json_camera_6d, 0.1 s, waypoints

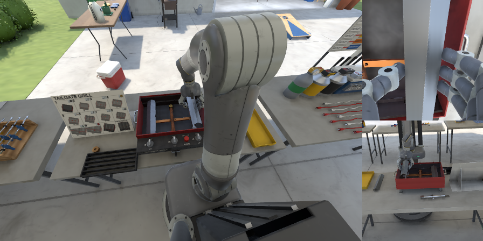R 73 -101 779, 16 55 82, 98 -20 -6, 52, tips 0 -39 176, 30 36 178, 0 36 178, -30 36 178. Base. Head -15 55. Camera 773, 0 -57 -82
{"arm": {"position": [0.073, -0.101, 0.779], "rotation": [-0.133, -0.812, 0.568, 0.977, -0.202, -0.061], "gripper": 0.052, "thumb": [0.000, -0.039, 0.176], "index": [0.030, 0.036, 0.178], "middle": [0.000, 0.036, 0.178], "ring": [-0.030, 0.036, 0.178]}, "base": [0.000, 0.000, 0.000], "head": [-0.263, 0.960]}

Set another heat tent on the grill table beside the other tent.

{"arm": {"position": [0.082, -0.102, 0.770], "rotation": [-0.132, -0.811, 0.570, 0.977, -0.202, -0.062], "gripper": 0.037, "thumb": [0.000, -0.024, 0.172], "index": [0.030, 0.028, 0.177], "middle": [0.000, 0.028, 0.177], "ring": [-0.030, 0.028, 0.177]}, "base": [0.001, 0.000, 0.000], "head": [-0.265, 0.959]}
